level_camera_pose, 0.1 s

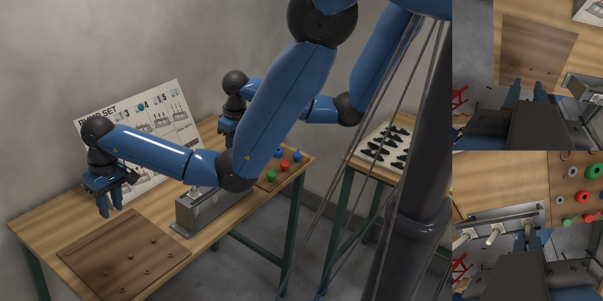R 39 732 1103, 0 100 0, 65 0 76, 11. L -271 727 823, 0 100 0, 66 0 76, 30. Base. Camera 1710, 1 55 83, 100 -2 0
R510683526500600500565500576011 L432682456500600500566500576030 B500500500

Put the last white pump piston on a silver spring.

R510684526500600500565500576008
